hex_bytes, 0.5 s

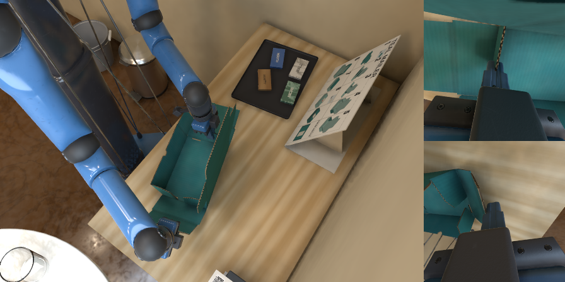R -156 1012 237, 8 94 33, -30 34 -89, 0. L -50 1057 588, 15 99 -7, -39 0 -92, 2. Base. Camera 1912, -4 88 47, 100 4 0

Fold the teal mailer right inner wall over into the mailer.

7B661F7407D384080BFF88058007FC8027EF7EBFFF800800800
